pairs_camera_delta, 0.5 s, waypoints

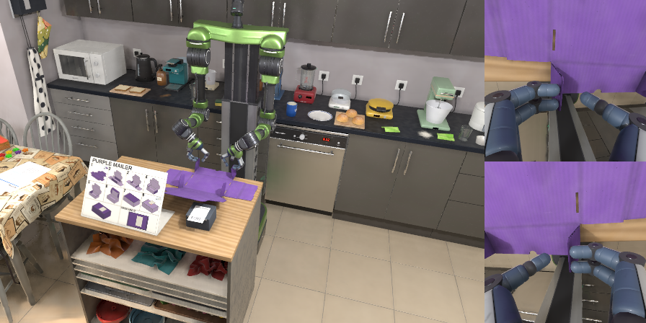R -256 1 2251, 13 87 47, -95 -2 31, 26, tips 0 -29 130, 12 14 124, -12 14 124. L -63 38 2208, -20 81 55, -94 -32 13, 27, tips 0 29 129, 12 -16 125, -12 -16 125. Base. Camera 1249, 4 -85 -52

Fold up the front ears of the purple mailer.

R: position x=+37 y=+41 z=+12 rotation rx=-3.0 ry=+6.2 rz=-10.5 grip=+16 thumb thumb_x=+0 thumb_y=+0 thumb_z=+0 index index_x=+0 index_y=+14 index_z=+7 middle middle_x=+0 middle_y=+17 middle_z=+9 | L: position x=-40 y=+26 z=+28 rotation rx=+4.0 ry=-6.4 rz=+10.4 grip=+15 thumb thumb_x=+0 thumb_y=+0 thumb_z=+0 index index_x=+0 index_y=-16 index_z=+7 middle middle_x=+0 middle_y=-13 middle_z=+6 | base forward=+0 left=+0 turn_left=+0.0
